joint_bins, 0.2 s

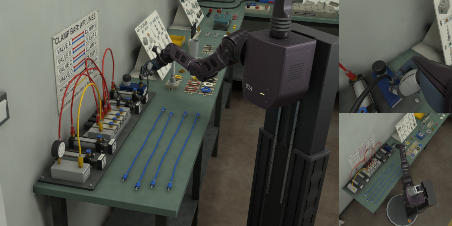R joints -17 47 94 48 45 -60 22, 111 -767 103, 69 0 -72, -20 -96 -20, 2, tips 9 29 104, 14 48 105, 5 38 52, -8 35 47, -17 32 45. Torso joints 769. Base. Camera 1131 990 924, -50 -74 -45, -84 55 3

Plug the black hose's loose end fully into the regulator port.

128 129 128 126 128 129 127 0 128 128 128 128 128 128 128 128 128 128 128 128 128 128 128 128 128 128 128
